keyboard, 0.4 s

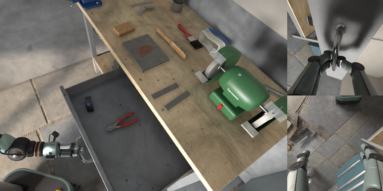R -9 666 -374, 0 100 0, 23 0 97, 126, tips 0 -75 146, 12 74 147, -12 74 147. L -196 820 222, 98 21 7, 20 -97 13, 0, tips 0 1 143, 12 0 144, -12 -1 145. Camera 870, 8 84 53, 100 -9 0

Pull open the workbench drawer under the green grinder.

L> a9 r2 s3 z12 thumb 0 41 18 index 0 -35 13 middle 0 -36 13
